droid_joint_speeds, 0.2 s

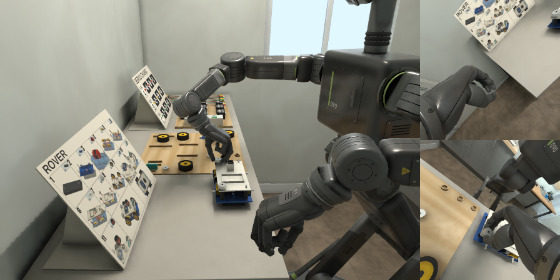R joints 91 28 -106 77 124 -95 -125, 417 -151 86, 1 -1 -100, -99 17 -1, 16, tips 14 30 124, 23 60 125, 6 62 125, -10 43 56, -22 41 51. L joints 114 85 -118 111 90 -48 0, 429 382 151, 0 0 -100, -91 42 0, 5, tips 15 -37 124, 24 -56 125, 6 -57 125, -10 -40 66, -22 -39 60. Torso joints 336. Base. Camera 641 809 551, -18 -91 -38, -98 20 0

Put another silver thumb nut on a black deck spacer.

[0.00, 0.61, 0.02, 0.45, 0.31, 1.07, 1.49, 0.99, 0.000, 0.000, 0.000, 0.000, 0.000, 0.000, 0.000, 0.000, 0.000, 0.000, 0.000, 0.000, 0.000, 0.000, 0.000, 0.00, 0.00, 0.00, -0.01, 0.01, 0.01, -0.01, 0.95, 0.000, 0.000, 0.000, 0.000, 0.000, 0.000, 0.000, 0.000, 0.000, 0.000, 0.000, 0.000, 0.000, 0.000, 0.000, 0.001, 0.000, 0.000, 0.00]
